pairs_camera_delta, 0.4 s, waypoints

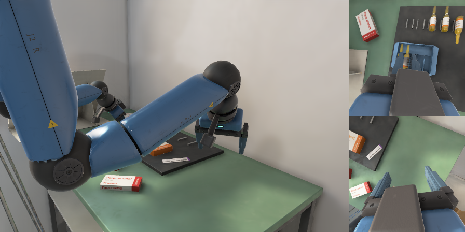R 122 76 684, 13 66 74, 96 9 -25, 94. L -225 31 1186, 32 59 74, 60 47 -64, 21. Base. Camera 405, 2 -96 -28

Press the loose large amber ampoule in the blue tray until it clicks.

R: position x=+0 y=+0 z=+0 | L: position x=-1 y=-4 z=+0 grip=+4 | base forward=+0 left=+0 turn_left=+0.0
